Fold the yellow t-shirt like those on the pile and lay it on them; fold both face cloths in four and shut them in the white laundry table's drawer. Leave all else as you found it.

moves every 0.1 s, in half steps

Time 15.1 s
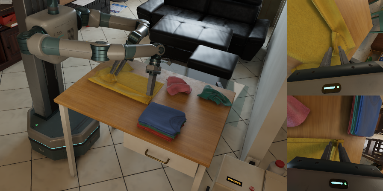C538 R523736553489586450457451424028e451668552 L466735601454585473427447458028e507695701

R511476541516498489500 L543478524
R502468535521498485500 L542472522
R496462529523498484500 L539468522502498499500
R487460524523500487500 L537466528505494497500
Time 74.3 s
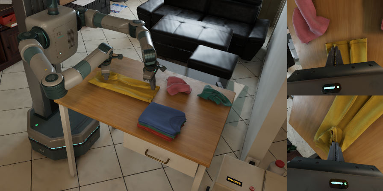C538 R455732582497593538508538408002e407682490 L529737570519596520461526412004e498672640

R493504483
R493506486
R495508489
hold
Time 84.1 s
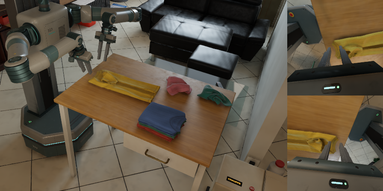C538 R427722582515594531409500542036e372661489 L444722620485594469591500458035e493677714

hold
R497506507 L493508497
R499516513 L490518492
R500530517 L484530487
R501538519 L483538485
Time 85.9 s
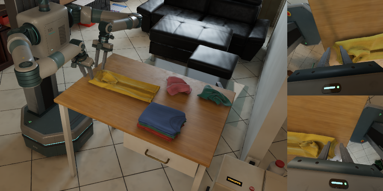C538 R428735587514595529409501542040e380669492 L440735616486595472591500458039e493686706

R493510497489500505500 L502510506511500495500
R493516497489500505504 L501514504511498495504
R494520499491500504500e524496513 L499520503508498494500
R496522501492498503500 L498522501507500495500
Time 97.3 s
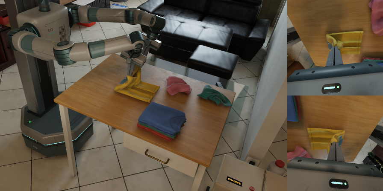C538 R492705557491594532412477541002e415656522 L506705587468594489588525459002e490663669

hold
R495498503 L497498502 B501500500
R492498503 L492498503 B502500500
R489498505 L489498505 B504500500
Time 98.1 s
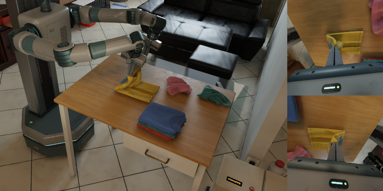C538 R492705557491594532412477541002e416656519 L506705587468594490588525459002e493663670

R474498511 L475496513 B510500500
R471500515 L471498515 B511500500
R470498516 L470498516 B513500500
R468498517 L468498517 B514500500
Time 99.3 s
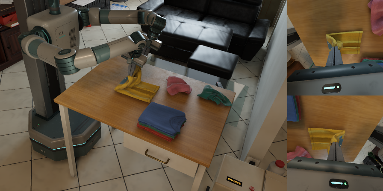C538 R493705557491594532412477541002e422655501 L507705587468594489588525459002e512665674

R456498521 L455498523 B518500500
R456496521 L455496523 B518500500
R456498521 L457498522 B518500500
R459498521 L459498521 B517500500
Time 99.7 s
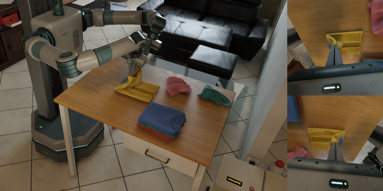C538 R493705557491594533412477541002e425655494 L506705587468594490588525459002e519666675

R459498521 L458498520 B517500500
R460498520 L460498520 B516500500
R459498518 L460498520 B516500500
R462498519 L462498519 B515500500
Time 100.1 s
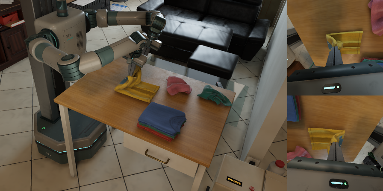C538 R493705557491594533412477541002e429655489 L506705587468594490588525459002e525666676

R464498518 L464498518 B515500500
R465498517 L468498517 B513500500
R469498514 L470498516 B512500500
R471498515 L471498515 B511500500
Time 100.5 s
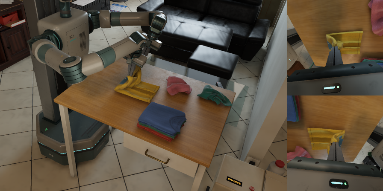C538 R492705557491594533412477541002e431655485 L506705587468594490588525459002e530667676

R473496514 L473496514 B511500500
R477498513 L476498511 B509500500
R481498511 L481498511 B508500500
R482498510e493494497 L482498510 B506500500
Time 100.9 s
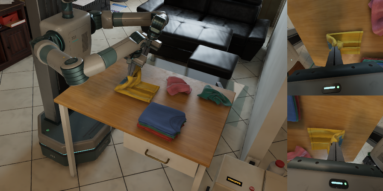C538 R492705557490594533412477541002e434655482 L506705587468594490588525459002e533667675

R486498507e494494499 L484498509e500496507 B505500500
R488498504e497496499 B503500500
R491498504 L491498504
R494498502
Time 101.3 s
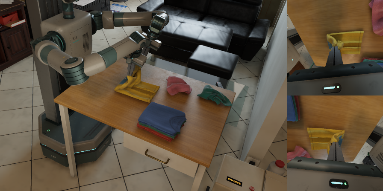C538 R492704557490594533412477541002e434654481 L505705587468594490588525459002e535666676

L497498502
hold
hold
hold
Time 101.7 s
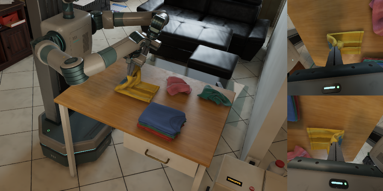C538 R492705557490594533412477541002e434654481 L505705587468594490588525459002e535666676

R502498499501500502500 L502500499501500502500
R506500498502500503500 L506504498502500503500
R515504494504500509500 L515506494506500508500
R525510490506500513500 L525510490506500513500
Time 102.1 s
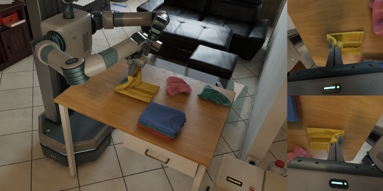C538 R493705557488593534412474540002e435654482 L507706587465593491587528460002e535666675

R536516485509498516500 L534512486509498516500
R541522482510498518500 L540518484510498518500
R544524479509498520500 L544524482511498519500
R544524479509500520500 L544530482512498521500
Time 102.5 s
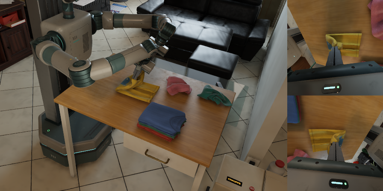C538 R500708554478589539415463538002e440659485 L513709584456590496584539462002e535670670

R545526481510500522500 L542532480512498521500
R545530484510498522500 L541534482512498521500e496516449
R542534483510498522500 L539534483512498521500e495502447
R539538483509498520500 L539534483512498521500e493494441
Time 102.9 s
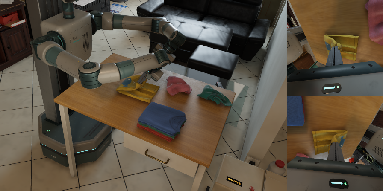C538 R507713551467583544421450534002e449664491 L520714581445583501578552466002e535673663

R538542481509500520500 L538536481512500521500e488494437
R536548482509500520500 L536544482511500519500e488508430
R535554483509500520500 L536550482511500519500e486518420
R533554487509500520500 L536554485511500519500e482526418
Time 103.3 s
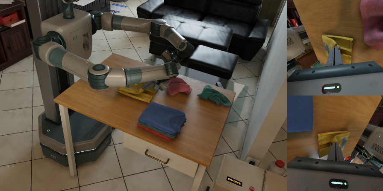C538 R514721547457576549427439531002e457671499 L527722578435576506571563470002e533673653

R526554489508500519500 L533552487510500518500e478528415
R522548490509500516500 L528546491509500516500
R514538493506500513500e545530569 L519536492505500511500e483522444
R509524496e536512560 L513526494503500508500e481528445
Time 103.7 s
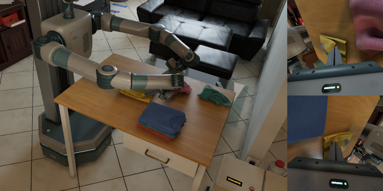C538 R518729546451569553433431528002e464678509 L531729576429569509565571473002e530677641

R504512499501500504500e526500541 L505514497502500503500
hold
hold
hold
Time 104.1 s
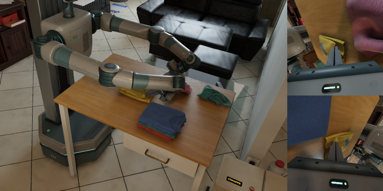C538 R518730546450569553434430528002e466677513 L532731576428569509565572473002e529680638

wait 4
R496498501
hold
hold
R494500499 L498502501
R494504499499500498500 L500506500499500498500
R497506499 L500508500
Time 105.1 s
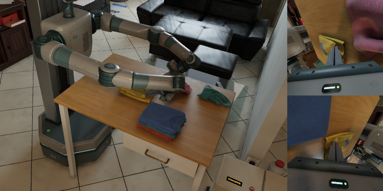C538 R518730545450569552434431528002e466677512 L532731575428569509565571473002e529680638

R497508499498500497514 L498508501498500497515
R498504501499500498508 L498504501499500498507
hold
hold
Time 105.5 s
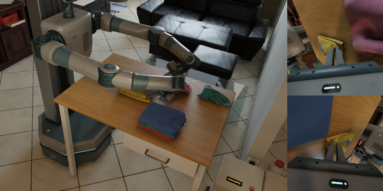C538 R518732545451570552433431529009e466678512 L532732575429570509566571473008e529680639

R497498502502500499509 L497498502500500500510
hold
hold
hold
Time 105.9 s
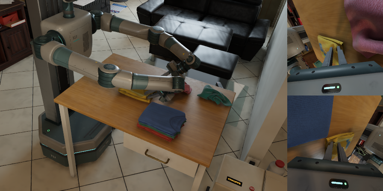C538 R518732545451570553433432528018e466678512 L532732575429570509565571473018e529680639

R497498499
R501498497498500497500 L502498499498500497500
R505498497495500493500 L505498497497500492500
R513498494494498487500 L514496493494502487500
R518496490492498481500 L520492491490502482500
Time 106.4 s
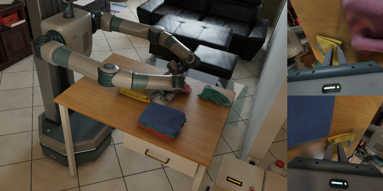C538 R520732545454573551430435530018e466677511 L534732575432573508568567471018e529679639

R521486488490496475500 L527486486486504476500
R521472485488496469500 L530476487483504473500
R517460486488492465500 L524466489478508469500
R510454486489488464505 L518460495477512470505
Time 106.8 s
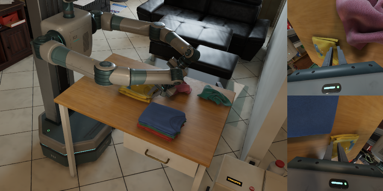C538 R523728542465582545420449531018e462671507 L539729572443582502576554463018e531674643

R502458489493482466500 L510460500475518474500
R497462492499476467508 L506464505475524478505
R494466495500472468500 L501468509475530481500
R489468495501470470505 L501470512474532484504
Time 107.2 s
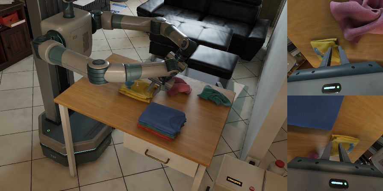C538 R523722541475589539408465520033e457665500 L540723573454589497576538447032e533669651

R487468495501470470500 L499472516474532484500e508484540
R483468493502468472504 L499474520475532485505e506486547
R478470493502468472500 L496476522475532485500
R474474494502468472505 L493478525475532485505
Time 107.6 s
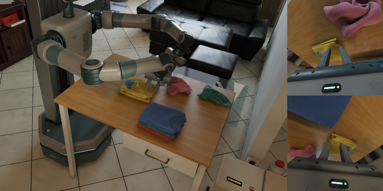C538 R521717540483592536402481504042e451662494 L540719576461592492567523430042e534666659

R470476492502470472500 L489480530474532484500
R465478492502470472504 L486482532476532483504
R459480494502470472500 L481484535477530484500
R456484496501470473500 L477488538478530486500
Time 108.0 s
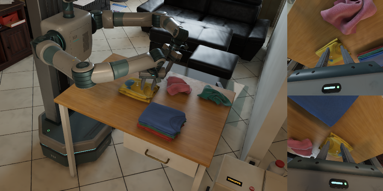C538 R516714538492593535401497487046e443661486 L538717581468594486555507417046e535666670

R457488498503474476500e451500461 L476490539480526489500
R460490498501478480504 L476492536483522490504
R467492498503484486500 L480494528487516492500
R473494499500488490500 L485496520491512494500
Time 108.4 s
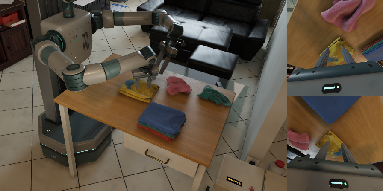C538 R510713538498594535403508475050e435661480 L534716586472594481545496411050e535667680

hold
L495498506
hold
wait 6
R498500501501498497500 L498498501497502499500
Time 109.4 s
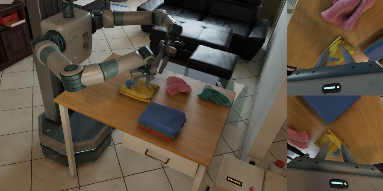C538 R508713538499594535404509473050e433661479 L534716587472594481543494410050e535667683

R498500501501496494500 L498498501495504496500
R497500499502492489500 L496498501490508492500
R496500501501490484500 L493498500486512490500
R492502503501486477500 L491498501481516486500
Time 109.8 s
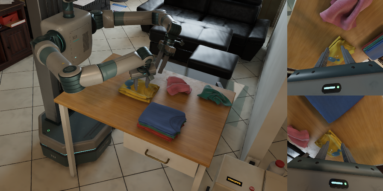C538 R508713538502593536406513470050e431662477 L533716587474594478540489409050e534668685

R491502504502482472504 L491500504477518484503
R489502505503480469500 L489502505473522482500
R488502508503478466500 L486504507472524480500
R487506509503478466500 L483504507471524479500
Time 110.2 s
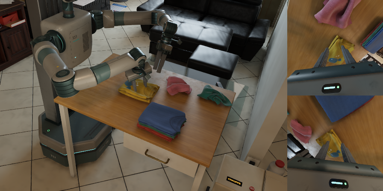C538 R507714539513592538412528461050e424665473 L532716588479592468528474408053e534671692

R487508509503476466500 L480506506471524479500
R485508510503476466500 L476506504469524480500
R484510511503476466500 L476508504470526482500
R482512513503478466500 L476510507470526482500e484528557
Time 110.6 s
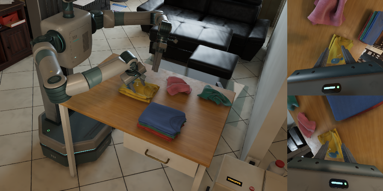C538 R505715540525588541425545451054e416670469 L529718589485588455511457411053e532676702

R479514515503478466500e444536475 L473512507471524479500e482530559
R479516515503476466500 L473514507471524479500
R479516515505476465506 L473514507469524480507
R478520518507474468500 L473518507471526486500
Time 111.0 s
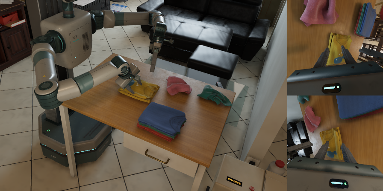C538 R502718542535581547442558443059e408676465 L525720589487581443494442418060e528681711

R479526519511472473500 L471520508473528489500
R477534523512470479500 L468528503476532497500
R479542526516468484500 L465536502478532500500
R480546528515470490500 L464542498481530504500
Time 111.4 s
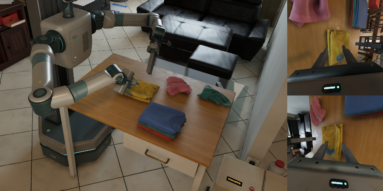C538 R499723545537573557460568439060e401684464 L520724590480574435479432430060e525688717

R483546524514474493500 L469542497483526504500
R486536519510480493500 L474534498488520504500
R489526515507486495500 L482524498492514503500
R494518509 L487518499
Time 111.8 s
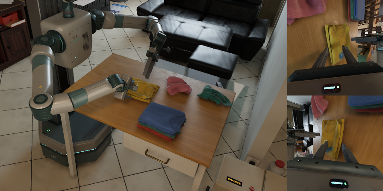C538 R497730549532568566470574439060e400691464 L516730590471568433472427438060e524694719

R497516507 L492516498498504501500
R499516506 L496516498
R497518507 L497516495
R496516505 L497516495
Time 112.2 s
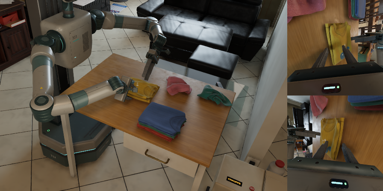C538 R496732550531567567471574439060e401693464 L515733589469567433471426439060e524696718

R498514504 L495514496
L496510498
R498504501
hold
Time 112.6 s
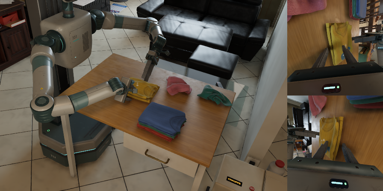C538 R496734550531567567471574439060e401694465 L515735589469567433471426439060e524697718

hold
hold
R501498502 L496504498
R502500506 L497502495
R504500509 L494502492
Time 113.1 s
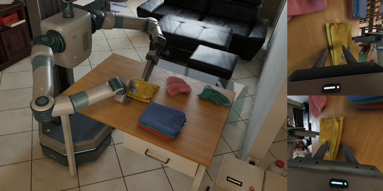C538 R496734550531567567471574439060e401694465 L515735589469568433471426439060e524697718

R505500514 L492502488
R507500517502500499500 L489502484
R506500520 L486502480
R509500520e518498505 L485502479
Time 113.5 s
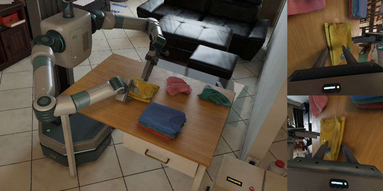C538 R497734553531567567471574439060e402695465 L514735587469568434471427438060e524697716

R508502522 L486502476e508502480
R510502522 L487502477
R510502522 L489502476
R512502521 L488502479
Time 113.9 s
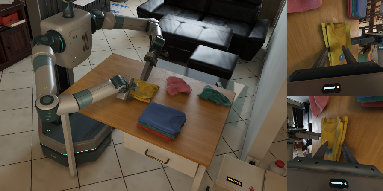C538 R499734556531567567471574439060e405694466 L512735584469568433471427439060e526697713

R510502522 L490502478
R509502520 L491502480
R508502522 L491502480
R505502518 L490502482
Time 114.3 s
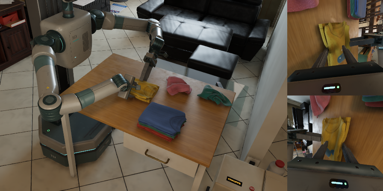C538 R500734558531567567471574439060e408694467 L511735581469568434471427438060e527697711

R505502514 L493502486
hold
L495502493
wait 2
R499502503500500500500 L496502498500500500500
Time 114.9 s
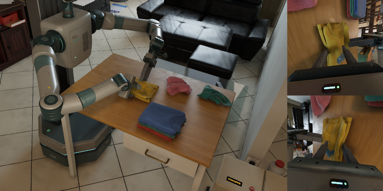C538 R501734559531567567471574439060e409694467 L511735580469568434471427438060e527697709

R498502501497500502500 L497504499502500499500
R497504499492500503500 L498506504508500497500
R495506493489500505495 L500508507511500495495
R493508490483500507500 L501510512515500494500
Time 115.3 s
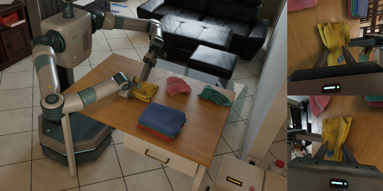C538 R501735559530570565470571437055e410693468 L511735580470571436470429436054e528696708

R494506487481500508500 L504506512518500490500
R494508487480500509500 L506508515520500491500
R494510487478500510495 L506510515522500490495
R492510488478500510500 L507510514524500489500
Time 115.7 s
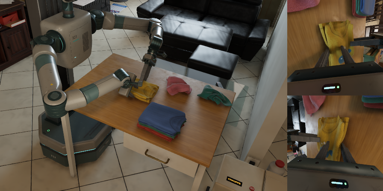C538 R500736557527578557467563430048e414689468 L511737582473578443467437430048e529693705

R493508493478500510500 L505508511524500489500
R493508493478500510500 L505510511524500489500
R494508492478500510500 L505510511522500490500
R494510492480500509500 L505510511522500490500
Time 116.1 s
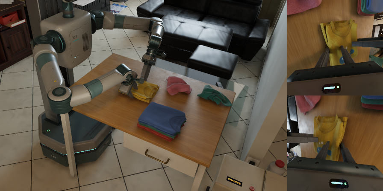C538 R499737556522585548464553423048e419684470 L512738583478585452463448423048e531689699

R497510492481500508494 L506510508519498489493
R497510495484500509500 L505510507516498491500
R499504498489500505500 L501508504513500494500
R499504498492500503500
